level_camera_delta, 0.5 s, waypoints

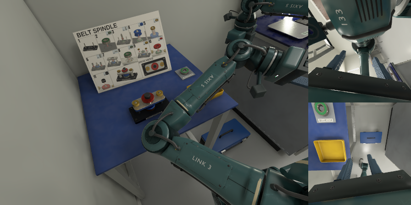R 295 404 561, 0 100 1, 80 0 60, 44. L 367 264 237, 84 8 -54, 23 84 48, 78. Base. Camera 545, -9 77 64, 99 11 0

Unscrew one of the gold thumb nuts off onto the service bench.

R500500500 L522585505572532544500 B500500500
